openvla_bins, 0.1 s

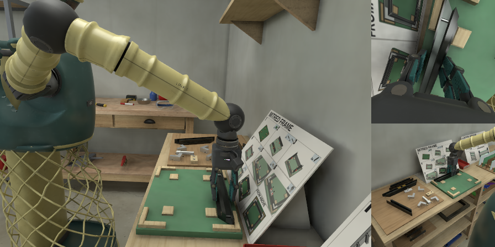R 115 209 734, -3 97 25, -100 -4 3, 42. Camera 1294, 3 -97 -25

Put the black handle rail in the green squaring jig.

128 124 127 128 128 128 95
